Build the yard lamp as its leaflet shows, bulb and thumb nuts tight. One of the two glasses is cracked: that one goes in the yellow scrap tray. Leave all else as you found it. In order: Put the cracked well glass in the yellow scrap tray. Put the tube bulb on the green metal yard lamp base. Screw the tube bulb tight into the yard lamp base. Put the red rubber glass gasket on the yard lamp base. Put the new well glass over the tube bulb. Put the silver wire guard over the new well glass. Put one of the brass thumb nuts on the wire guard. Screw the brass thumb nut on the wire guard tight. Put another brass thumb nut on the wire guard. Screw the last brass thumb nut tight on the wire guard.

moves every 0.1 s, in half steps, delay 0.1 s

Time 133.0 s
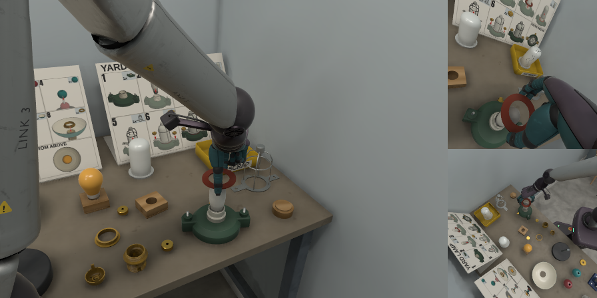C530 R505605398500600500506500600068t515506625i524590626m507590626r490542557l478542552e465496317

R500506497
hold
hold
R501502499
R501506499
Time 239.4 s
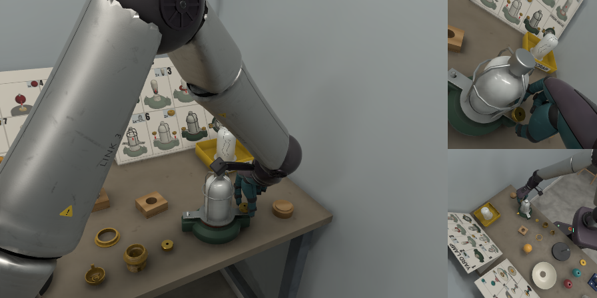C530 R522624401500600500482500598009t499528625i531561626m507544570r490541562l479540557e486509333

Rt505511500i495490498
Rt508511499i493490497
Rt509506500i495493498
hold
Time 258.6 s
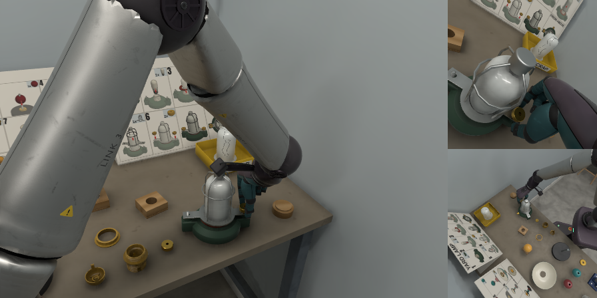C530 R522625401500600500482500598017t510523625i520567626m507544570r490541562l479540557e486509333

Rt490508499i509492499
Rt498509499i501491499
Rt506510499i496490498
Rt509510499i494490497
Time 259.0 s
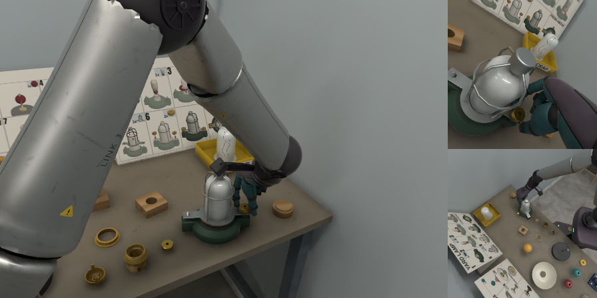C530 R522625401500600500482500598002t500533625i530557625m507544570r490541562l479540557e486509333

Rt509505500i495493498
Ri495494498
Rt509505500i494494498
Rt510505499i494494497
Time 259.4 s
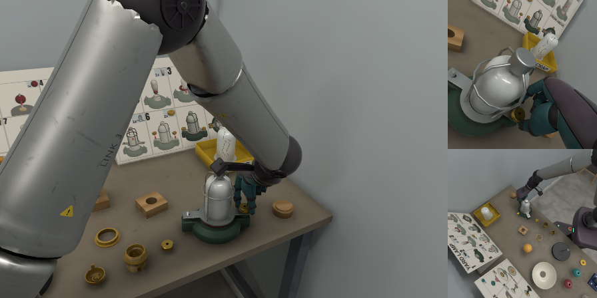C530 R522625402500600500482500598004t503532625i527558626m507544570r490541562l479540557e486509333

Rt511506498i494494497
Rt512506498i494493497
Rt511508498i494492497
Rt510509498i494492497
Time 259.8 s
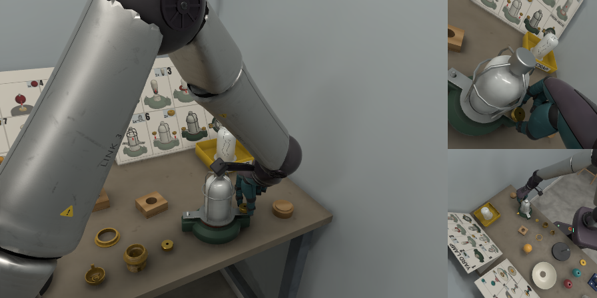C530 R522625402500600500482500598009t508528625i521561626m507544570r490541562l479540557e486509333

R499500499t509510497
Rt504499500i498502500
Rt502496500i500505500
Rt501496500
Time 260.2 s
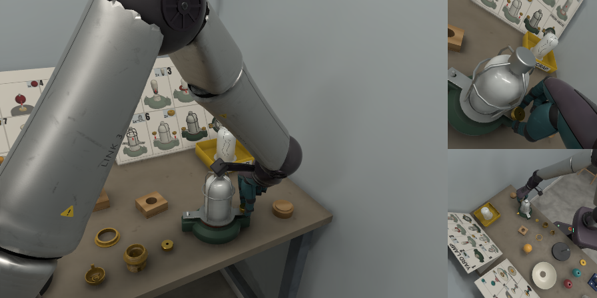C530 R522625402500600500482500598012t514526625i515563626m507544570r490541562l479540557e486509333

Rt496498500i505503500
Rt489501500i510499500
Rt485506500i514494500
Rt487507500i512493500
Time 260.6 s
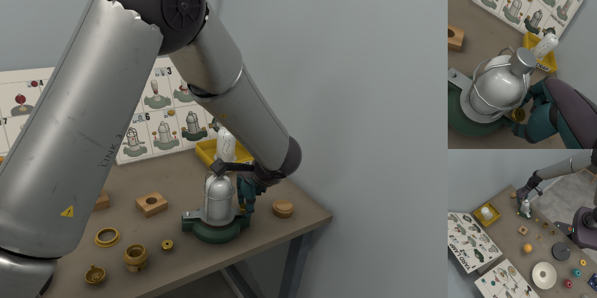C530 R522625402500600500482500598015t505525625i525565626m507544570r490541562l479540557e486509334

Rt495509499i505492499
Rt503510499i497491498
Rt508511499i493489497
Rt509506500
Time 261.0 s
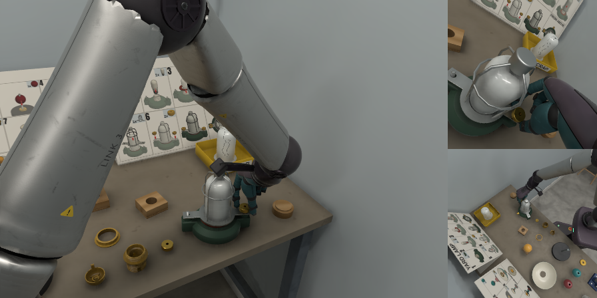C530 R522625402500600500482500598001t500534625i529557625m507544570r490541562l479540557e486509334

Ri496493498
Rt509504500i496494498
Rt509503499i495494498
Rt510503498i494495497
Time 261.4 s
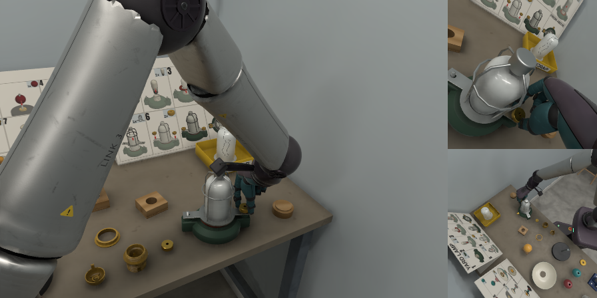C530 R521625402500600500482500598002t504533625i527558626m507544570r490541562l479540557e486509334

Rt510504498i493494497
Rt510505498i493494497
Rt510506498i494493497
Rt509507498
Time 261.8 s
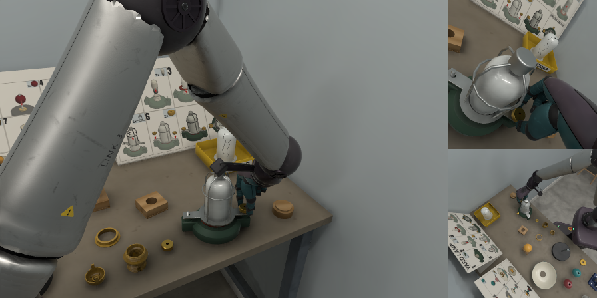C530 R522625402500600500482500598007t509530624i519561625m507544570r490541562l479540557e486509334

Rt505497500i497502500
Rt504495500i499504500
Rt503493500i499506500
Rt498496500i502504500
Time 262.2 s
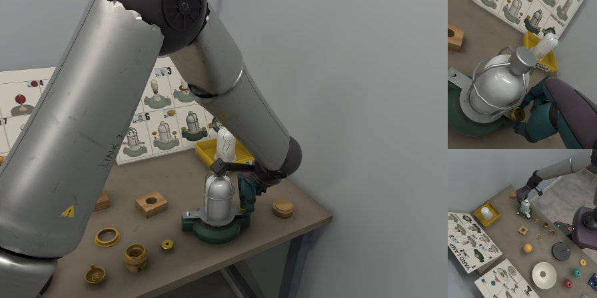C530 R522625402500600500482500598014t515525624i516565625m507544570r490541562l479540557e486509333

Rt491499500i508501500
Rt486504500i513496500
Rt486507500i514493500
Rt492508500i508492500
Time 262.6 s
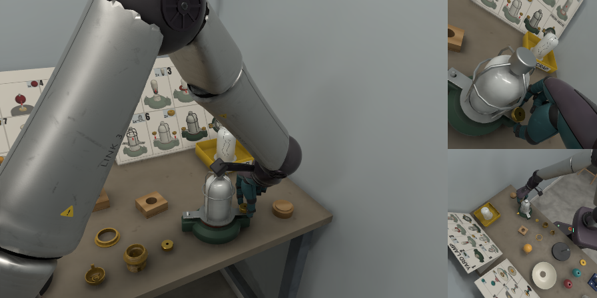C530 R522625402500600500482500598014t504525624i526565625m507544570r490541562l479540557e486509334

Rt500509500i500491499
Rt507511500i495489498
Rt509510499i494490497
Rt509505500i495493498
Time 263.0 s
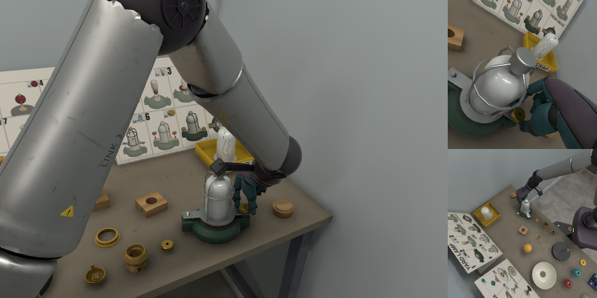C530 R522625402500600500482500598001t501534624i529556625m507544570r490541562l479540557e486509334

Ri495494498
Rt509504500i494494498
Rt511504499i494494497
Rt512504499i493494497
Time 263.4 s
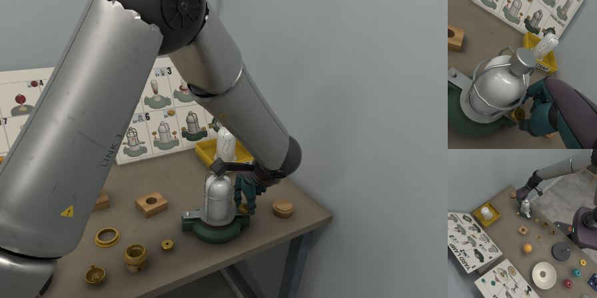C530 R521625402500600500482500598003t502533624i526558626m507544570r490541562l479540557e486509334

Rt513505499i494494497
Rt513506498i494493497
Rt512508498i495493497
Rt511509498
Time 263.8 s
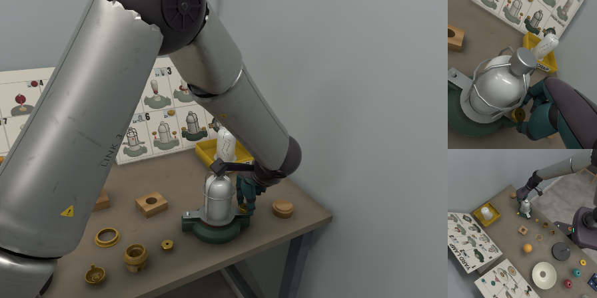C530 R522625402500600500482500598009t508529624i518562626m507544570r490541562l479540557e486509334

Rt506497500i498503500
Rt505494500i499506500
Rt503494500i501505500
Rt495498500i506502500
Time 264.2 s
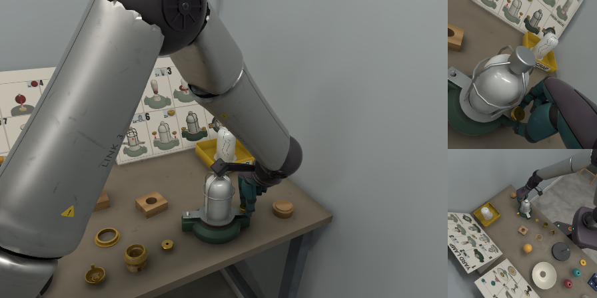C530 R522625401500600500482500598015t514525624i515566626m507544570r490541562l479540557e486509334

Rt488502500i512498500
Rt485507500i514494500
Rt489508500i510492500
Rt497509500i503492499
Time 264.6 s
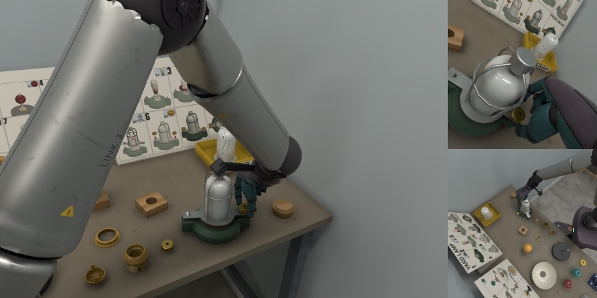C530 R522625402500600500482500598012t501527625i529563626m507544570r490541562l479540557e486509334

Rt505510500i496490498
Rt509511499i494489497
Rt509506500i495493498
hold
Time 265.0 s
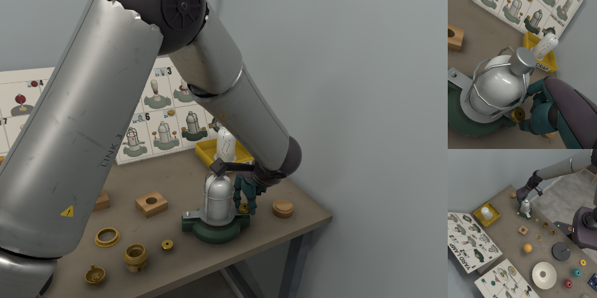C530 R522625402500600500482500598002t501534625i528557625m507544570r490541562l479540557e486509334

Rt509504500i495494498
Rt510505499
Rt510505499i494494497
Rt511505499i494494497
Rt512505499i494494497
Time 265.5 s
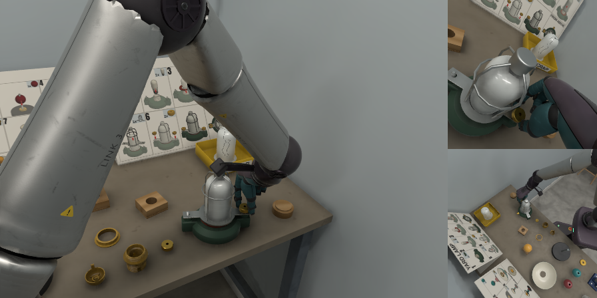C530 R522625402500600500482500598004t503532624i524559626m507544570r490541562l479540557e486509334

Rt512506499i496493497
R499498496i497493497
Rt508506499
Rt507500500i499498499
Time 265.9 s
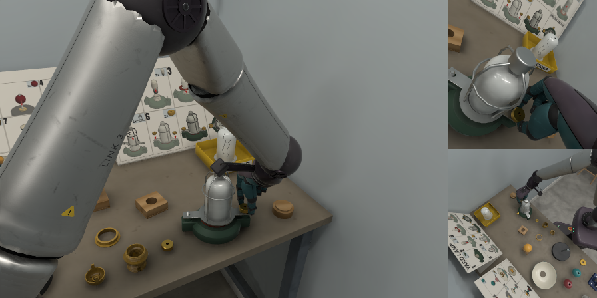C530 R522625402500600500482500598006t505531624i520561625m507544570r490541562l479540557e486509334

Rt505493501i501504500
Rt504492501i501505500
Rt504494501i500504500
Rt503497500i497503500
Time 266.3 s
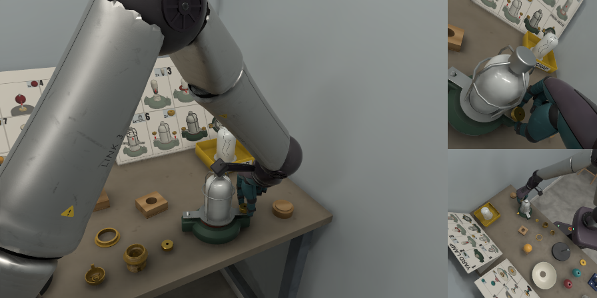C530 R522625401500600500482500598015t509525625i520566625m507544570r490541562l479540557e486509333

Rt505498500i496501500
Ri496501500
Rt500501500i500501500m500500501
Rt501502500i499502500m499500504r500499503l500500502
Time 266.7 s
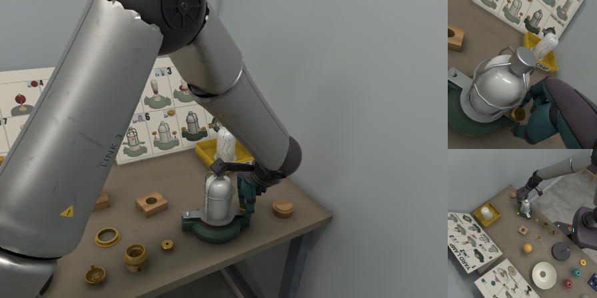C530 R522625401500600500482500598018t514522625i516568625m507544570r490541562l479540557e486509333

Rr500498503
Rt501507500i498496500r500499503l500499503
Rt501507500r500500502
Rt501503500i500495500
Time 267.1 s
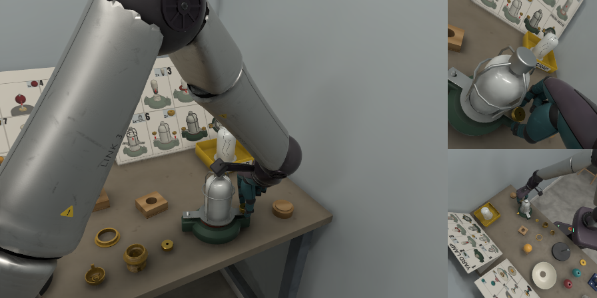C530 R522625401500600500482500598015t514526625i515568626m506544574r490540565l479539559e486509333

Rt500500499i500494500
Ri500494500
Rt500503499i500498499
Rt501514497i501491497m500500499r500500499l500500499
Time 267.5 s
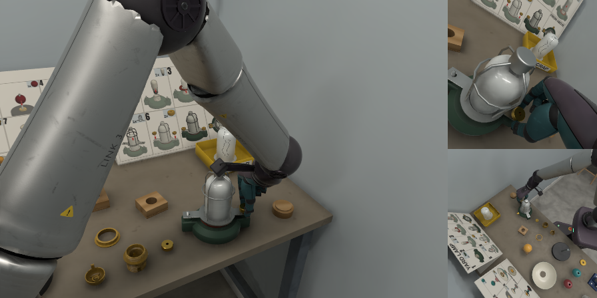C530 R522625402500600500482500598013t515525625i515563626m506544574r490540566l479539560e486509334

Rt502524493i503483493m500500497r500500497l500500497
Rt503529490i504476490l501500497
Rm500500497r500500497
Rt503527491m500500497r500500497l501501497
Rm500500497
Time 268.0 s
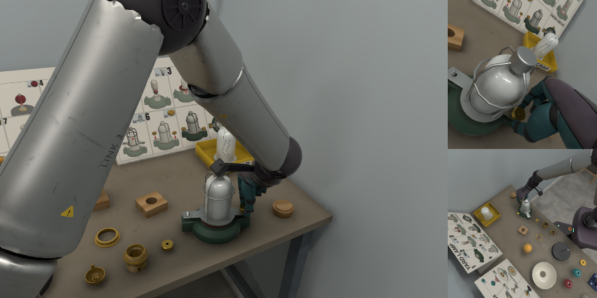C530 R522625401500600500482500598010t515528624i515562625m506544570r490540562l480539556e486509333

Rm500500497r500500497
Rm500500497r500500497l500500498
hold
R499498499500502500500m500500497r500501497l500500498
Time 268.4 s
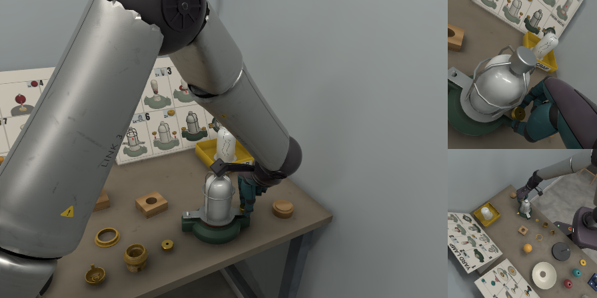C530 R522625401500600500482500598010t515528624i515562625m506544567r491540559l479540553e486509333

R499498499500504500500
R499498499500506500500m500500497l500501499
R499498499500506500500
R500498500500506500500m500501498r499501499l500501499
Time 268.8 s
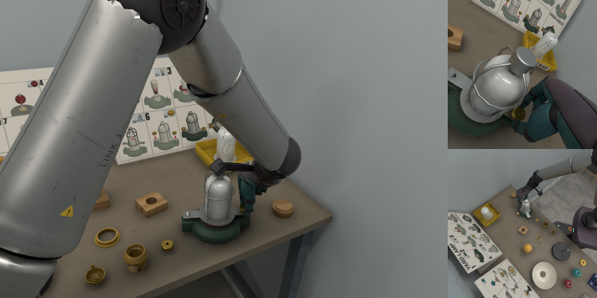C530 R522625401500600500485500599010t514528624i515562625m506544563r491541557l479540552e486509333

R500498500500506500500
R500498500500508500500
R500498500500508500500
R500498500500508500500r500502499l500501499
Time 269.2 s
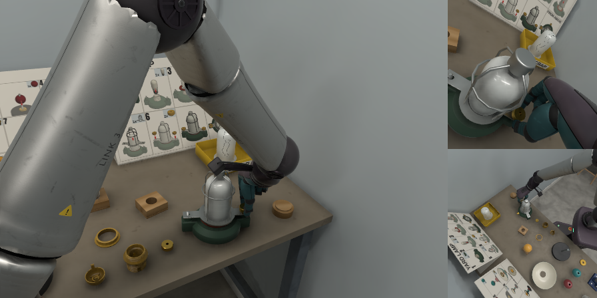C530 R522625401500600500488500599011t514528624i516562625m506545562r490542556l479541551e485509333

R499498499500506500500
R499498499500506500500
R500498500500508500500
R500498500501508499500
